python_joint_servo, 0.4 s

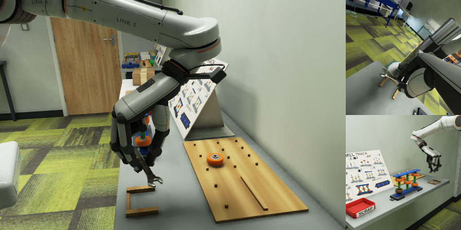R joints 31 37 71 -69 140 103, 470 -330 909, -5 2 -100, -99 13 5, 8, tips 21 50 176, 34 78 178, 8 79 178, -14 61 79, -31 59 72. Torso joints 406. Base. Camera 313 -785 1192, 43 83 -35, 88 -47 -2
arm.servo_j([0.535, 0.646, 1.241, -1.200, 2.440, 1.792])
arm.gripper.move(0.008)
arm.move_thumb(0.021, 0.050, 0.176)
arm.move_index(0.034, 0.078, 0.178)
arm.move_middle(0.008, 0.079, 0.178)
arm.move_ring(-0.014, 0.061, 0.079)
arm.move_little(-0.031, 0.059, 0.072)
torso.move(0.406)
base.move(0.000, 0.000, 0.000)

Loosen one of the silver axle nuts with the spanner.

arm.servo_j([0.397, 0.498, 1.339, -1.287, 2.580, 1.725])
arm.gripper.move(0.000)
arm.move_thumb(0.023, 0.072, 0.169)
arm.move_index(0.032, 0.067, 0.174)
arm.move_middle(0.008, 0.069, 0.173)
